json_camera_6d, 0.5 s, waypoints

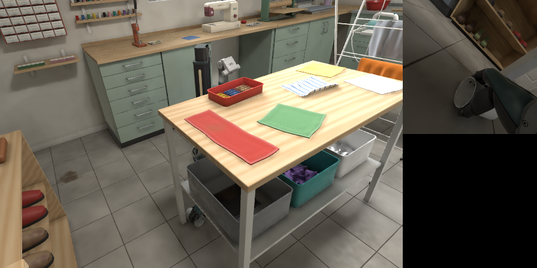R -20 573 1609, -23 88 43, -80 9 -60, 72, tips 15 4 126, 21 90 126, 4 92 125, -13 93 122, -28 91 108. Camera 1379, -6 -84 -54
{"arm": {"position": [-0.020, 0.573, 1.609], "rotation": [0.561, 0.474, -0.679, -0.796, 0.085, -0.599], "gripper": 0.072, "thumb": [0.015, 0.004, 0.126], "index": [0.021, 0.090, 0.126], "middle": [0.004, 0.092, 0.125], "ring": [-0.013, 0.093, 0.122], "little": [-0.028, 0.091, 0.108]}}

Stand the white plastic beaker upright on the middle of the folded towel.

{"arm": {"position": [-0.001, 0.540, 1.611], "rotation": [0.552, 0.465, -0.692, -0.773, -0.027, -0.634], "gripper": 0.057, "thumb": [0.015, 0.028, 0.126], "index": [0.020, 0.075, 0.126], "middle": [0.004, 0.083, 0.124], "ring": [-0.012, 0.089, 0.122], "little": [-0.027, 0.090, 0.109]}}
